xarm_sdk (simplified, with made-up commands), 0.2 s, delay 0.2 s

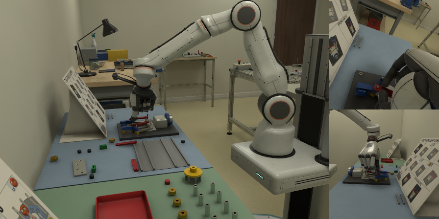R 538 -357 866, 19 -6 -98, -36 -93 -1, 1, tips 25 50 154, 26 81 157, 9 64 89, -15 61 79, -31 59 72. Base. Camera 765 870 1264, -28 -92 -28, -96 29 -2
arm.set_servo_cartesian([537.7, -357.0, 865.6, -179.4, -11.4, -21.1])
arm.set_gripper_position(6)
arm.move_thumb(24.8, 50.1, 154.2)
arm.move_index(25.9, 81.3, 157.0)
arm.move_middle(9.3, 63.6, 89.1)
arm.move_ring(-14.6, 60.5, 79.5)
arm.move_little(-30.9, 59.1, 72.3)
base.move(0.0, 0.0, 0.0)

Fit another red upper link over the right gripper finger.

arm.set_servo_cartesian([537.6, -358.3, 859.6, -180.0, -20.9, -21.2])
arm.set_gripper_position(3)
arm.move_thumb(25.6, 59.7, 149.7)
arm.move_index(27.7, 72.4, 152.1)
arm.move_middle(9.3, 63.5, 89.3)
arm.move_ring(-14.1, 60.3, 79.5)
arm.move_little(-30.2, 58.9, 72.8)
base.move(0.1, 0.1, 0.0)
